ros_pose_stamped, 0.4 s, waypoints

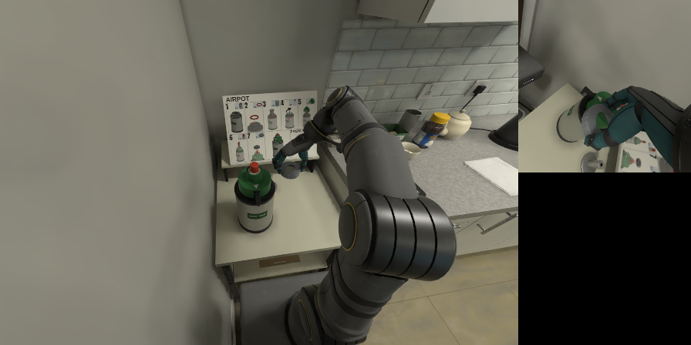R 393 5 1105, 0 -1 -100, 6 100 -1, 52, tips 13 7 105, 18 70 105, 3 71 105. Base. Camera 20 148 1480, 70 -9 -71, -13 -99 0
pose: {position: {x: 0.3930, y: 0.0052, z: 1.1052}, orientation: {x: 0.032, y: 0.999, z: -0.005, w: 0.002}}
gripper: {position: 0.0516}
thumb: {thumb_x: 0.0131, thumb_y: 0.0065, thumb_z: 0.1047}
index: {index_x: 0.0176, index_y: 0.0704, index_z: 0.1055}
middle: {middle_x: 0.0031, middle_y: 0.0710, middle_z: 0.1051}
base: {forward: 0.0000, left: 0.0000, turn_left: 0.000}

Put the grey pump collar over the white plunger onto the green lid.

pose: {position: {x: 0.4305, y: 0.0923, z: 1.1369}, orientation: {x: -0.082, y: 0.997, z: 0.000, w: -0.001}}
gripper: {position: 0.0369}
thumb: {thumb_x: 0.0125, thumb_y: 0.0205, thumb_z: 0.1037}
index: {index_x: 0.0179, index_y: 0.0620, index_z: 0.1045}
middle: {middle_x: 0.0033, middle_y: 0.0648, middle_z: 0.1044}
base: {forward: 0.0000, left: 0.0002, turn_left: 0.000}
